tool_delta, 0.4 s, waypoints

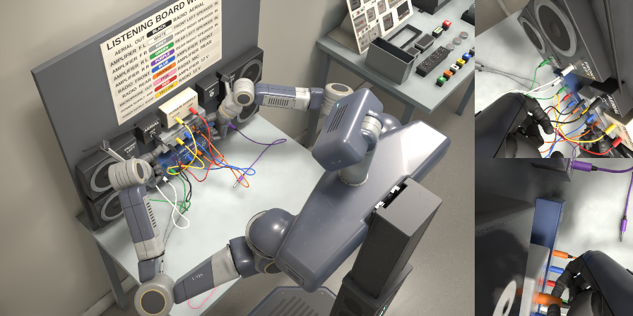R -115 1348 1162, -90 34 -26, 30 94 18, 1, tips 16 35 106, 19 56 108, 6 46 62, -10 43 55, -22 42 51. L -194 1164 922, 51 23 83, 40 -92 1, 12, tips 18 -28 106, 18 -67 108, 7 -44 74, -10 -40 66, -21 -39 59. Base. Camera 1571, 2 79 62, 100 -2 0

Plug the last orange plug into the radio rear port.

R499501500500500500499t504513494i503487492m500499500r500500500l500500500 L496494500499501498499t500500500i500500499m500500500r500500500l500500500 B500500500
